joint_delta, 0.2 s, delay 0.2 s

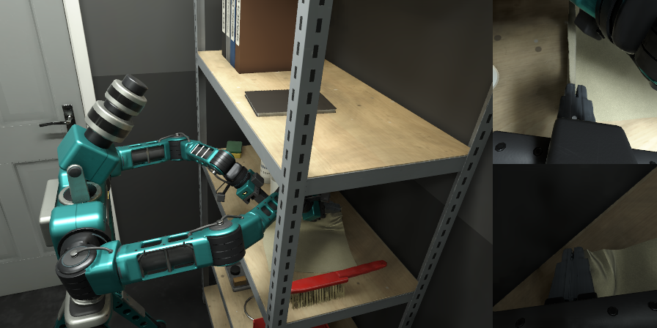R joints 100 11 -112 59 -134 38 112, 758 -59 84, 90 10 -42, -16 -83 -53, 1. L joints 83 23 -72 100 -130 76 -129, 567 -2 87, 67 -29 -68, -40 -92 0, 2. Torso joints 155. Camera 183 -883 813, 27 81 -52, 95 -30 4

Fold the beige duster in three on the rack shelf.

R501511500530447555565499 L491490490520451489535498
